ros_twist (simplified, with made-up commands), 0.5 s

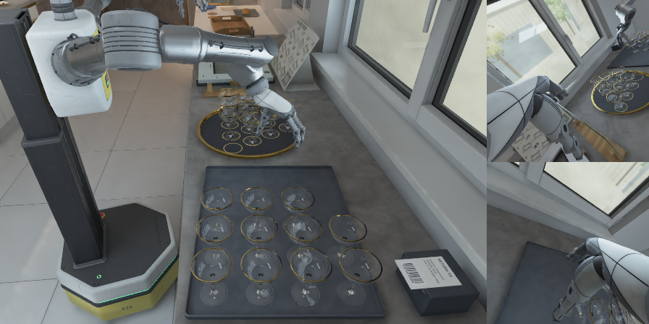R 592 -470 198, 0 1 -100, 75 -66 -1, 104, tips 9 -10 133, 25 108 136, 7 113 135, -11 113 131. L 517 347 385, 23 -21 -95, -71 63 -31, 104, tips 9 10 133, 25 -112 135, 6 -113 135, -11 -113 131. Base. Camera 227 -1237 704, 26 77 -58, 95 -32 0

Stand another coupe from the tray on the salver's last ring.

right_twist: {linear: {x: -0.013, y: -0.199, z: 0.000}, angular: {x: 0.00, y: 0.00, z: -0.26}}
right_gripper: {position: 0.104}
right_thumb: {thumb_x: 0.000, thumb_y: 0.000, thumb_z: 0.000}
right_index: {index_x: 0.000, index_y: 0.000, index_z: 0.000}
right_middle: {middle_x: 0.000, middle_y: 0.000, middle_z: 0.000}
right_ring: {ring_x: 0.000, ring_y: 0.000, ring_z: 0.000}
left_twist: {linear: {x: 0.000, y: -0.001, z: 0.000}, angular: {x: 0.00, y: 0.00, z: 0.00}}
left_gripper: {position: 0.104}
left_thumb: {thumb_x: 0.000, thumb_y: 0.000, thumb_z: 0.000}
left_index: {index_x: 0.000, index_y: 0.000, index_z: 0.000}
left_middle: {middle_x: 0.000, middle_y: 0.000, middle_z: 0.000}
left_ring: {ring_x: 0.000, ring_y: 0.000, ring_z: 0.000}
cmd_vel: {linear: {x: 0.000, y: 0.000}, angular: {z: 0.000}}
